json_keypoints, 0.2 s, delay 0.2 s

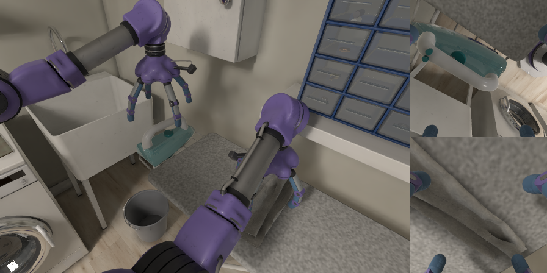R 709 -433 943, 5 -2 -100, 97 -23 5, 161, tips 0 -93 179, 87 0 179, 0 88 179, -88 0 179. L 738 -30 1090, 0 0 -100, -43 -90 0, 195, tips 0 110 179, 110 0 179, 0 -110 179, -110 0 179. Camera 244 -458 1463, 70 36 -61, 48 -88 3
{"right": {"points": [702.8, -430.2, 1062.4, 620.9, -411.9, 937.6, 796.9, -454.2, 947.6], "thumb": [0.0, -93.1, 179.2], "index": [87.2, -0.1, 178.8], "middle": [0.3, 87.8, 179.1], "ring": [-87.8, -0.1, 179.0]}, "left": {"points": [738.1, -29.5, 1210.1, 691.8, -127.2, 1090.5, 783.7, 67.6, 1089.8], "thumb": [0.0, 109.8, 178.8], "index": [109.9, 0.0, 178.8], "middle": [0.0, -109.9, 178.8], "ring": [-109.9, 0.0, 178.8]}}

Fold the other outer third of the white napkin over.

{"right": {"points": [703.9, -431.7, 1059.7, 635.8, -417.4, 936.1, 782.5, -453.5, 943.7], "thumb": [0.0, -79.9, 179.2], "index": [67.7, -0.1, 178.7], "middle": [0.3, 68.8, 179.0], "ring": [-68.9, -0.1, 178.9]}, "left": {"points": [738.0, -29.6, 1210.1, 691.8, -127.3, 1090.5, 783.6, 67.6, 1089.8]}}
